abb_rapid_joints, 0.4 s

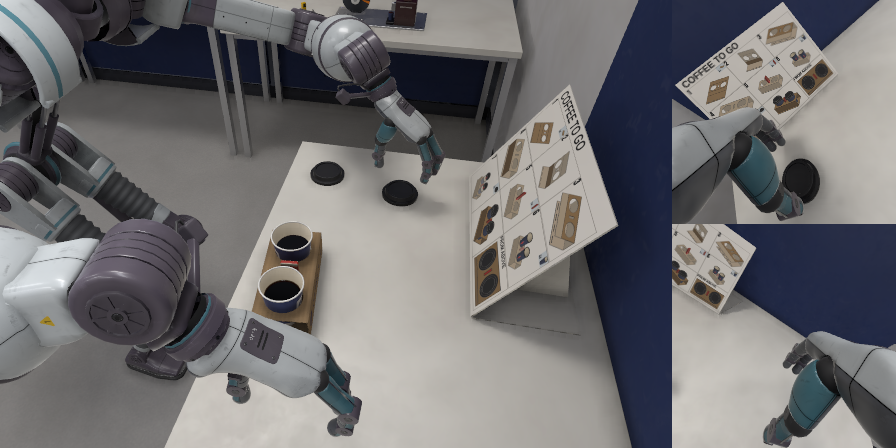R joints 60 84 -20 103 77 -64 17, 688 -583 985, 0 1 -100, 100 0 0, 98, tips 21 -1 153, 30 117 154, 5 117 155. L joints 94 35 -63 108 43 -81 48, 772 40 882, 0 0 -100, -97 26 0, 90, tips 21 -3 153, 30 -113 155, 6 -113 155. Torso joints 371. Camera 792 -825 1521, -14 71 -69, 98 20 0
T_ROB_R: MoveAbsJ [60.3,84.3,-20.2,103.2,77.0,-63.7,17.2], vmax, fine, tool0;
T_ROB_R: g_MoveTo 98.2;
T_ROB_R: Set_thumb [21.3,-1.5,153.3];
T_ROB_R: Set_index [30.3,117.0,154.5];
T_ROB_R: Set_middle [5.3,117.2,154.5];
T_ROB_L: MoveAbsJ [93.5,35.2,-62.6,108.1,43.2,-81.4,47.8], vmax, fine, tool0;
T_ROB_L: g_MoveTo 90.1;
T_ROB_L: Set_thumb [21.4,-2.7,153.4];
T_ROB_L: Set_index [29.6,-113.1,154.8];
T_ROB_L: Set_middle [5.9,-113.3,154.5];
Set_torso [370.7];

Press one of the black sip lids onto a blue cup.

T_ROB_R: MoveAbsJ [60.3,84.3,-20.2,103.3,76.9,-63.7,17.3], vmax, fine, tool0;
T_ROB_R: g_MoveTo 98.4;
T_ROB_R: Set_thumb [21.2,-2.2,153.3];
T_ROB_R: Set_index [30.2,117.2,154.4];
T_ROB_R: Set_middle [5.3,117.4,154.5];
T_ROB_L: MoveAbsJ [91.1,35.3,-63.5,107.4,40.8,-79.0,47.9], vmax, fine, tool0;
T_ROB_L: g_MoveTo 85.7;
T_ROB_L: Set_thumb [21.4,-4.8,152.9];
T_ROB_L: Set_index [29.6,-112.0,154.8];
T_ROB_L: Set_middle [5.9,-111.2,154.5];
